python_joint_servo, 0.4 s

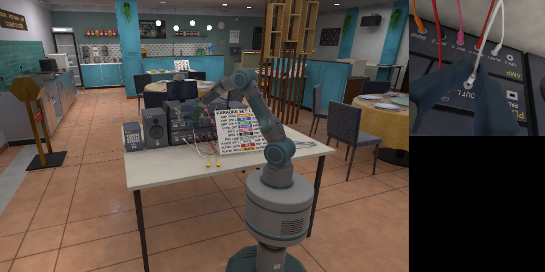R joints -39 28 98 -48 26 69, 618 369 945, 63 9 -77, -14 99 0, 10. Torso joints 67. Base. Camera -1010 593 1511, 92 -18 -36, -19 -98 -1
arm.servo_j([-0.676, 0.494, 1.718, -0.837, 0.450, 1.213])
arm.gripper.move(0.010)
torso.move(0.067)
base.move(0.000, 0.000, 0.000)

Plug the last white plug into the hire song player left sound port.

arm.servo_j([-0.672, 0.498, 1.710, -0.828, 0.451, 1.201])
arm.gripper.move(0.000)
